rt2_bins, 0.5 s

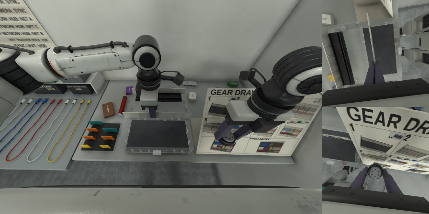R 299 -234 156, 0 0 -100, 0 -100 0, 56. L 402 33 138, 1 0 -100, -100 1 -1, 2. Base. Head 0 52. Camera 145 0 518, 62 0 -79, 0 -100 0

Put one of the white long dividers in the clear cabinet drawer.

0 128 128 128 128 128 128 157 72 128 113 128 128 128 255 128 128 128 128 128
